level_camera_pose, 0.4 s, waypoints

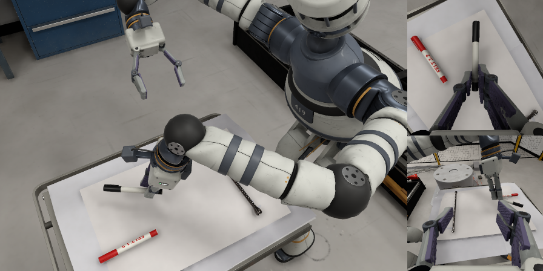R -98 518 632, 35 48 -80, -92 2 -39, 80. L -117 638 430, -36 92 17, 6 -16 99, 12. Camera 1512, 0 74 67, 100 1 0
R475630408535548420408502461080 L471659357464592517506484599012

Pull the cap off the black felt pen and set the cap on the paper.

R472636393531567433414490450033 L480659356470592527533484593009
